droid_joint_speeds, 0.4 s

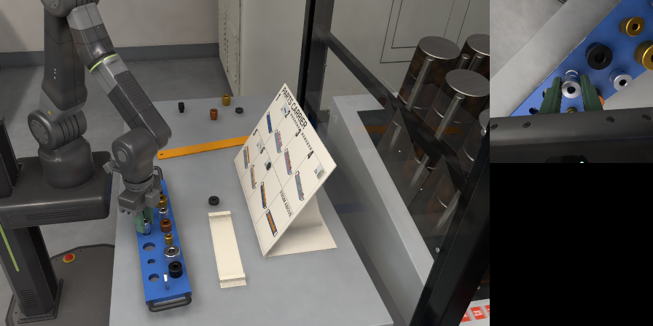R joints 45 31 105 0 44 -10, 289 -322 54, 0 0 -100, 57 82 0, 25. Torso joints 416. Base. Camera 370 -1166 824, 16 80 -58, 98 -18 2

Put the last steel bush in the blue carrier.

[0.00, 0.05, 0.02, 0.00, -0.06, 0.00, 1.00, 0.000, 0.000, 0.000, 0.000]
